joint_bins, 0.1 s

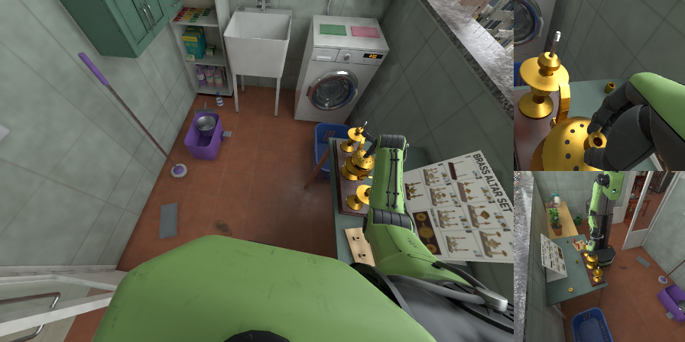R joints 29 22 65 -61 42, 634 -403 245, 9 6 -99, 71 -70 2, 15, tips 16 30 124, 24 60 126, 7 61 125, -10 43 55. Torso joints 852. Base. Camera 114 11 888, 47 9 -88, 18 -98 0

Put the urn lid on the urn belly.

128 128 127 129 127 0 128 128 128 128 128 128 128 128 128 128 128 128 128 128 128 128
